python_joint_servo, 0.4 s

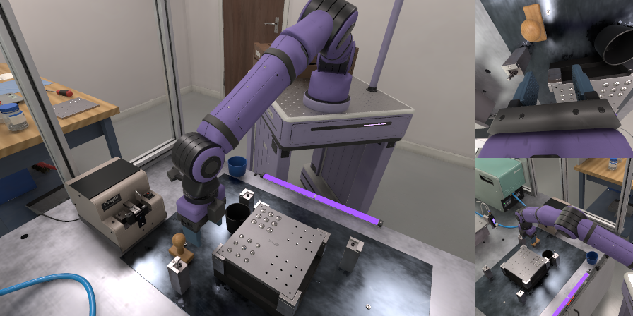R joints 32 66 -26 62 28 58 76, 801 -630 122, 0 0 -100, -71 71 0, 60. Camera 1199 -633 573, -81 15 -56, 18 98 1
arm.servo_j([0.565, 1.154, -0.448, 1.076, 0.487, 1.006, 1.322])
arm.gripper.move(0.060)

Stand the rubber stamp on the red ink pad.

arm.servo_j([0.579, 1.161, -0.448, 1.061, 0.486, 1.015, 1.315])
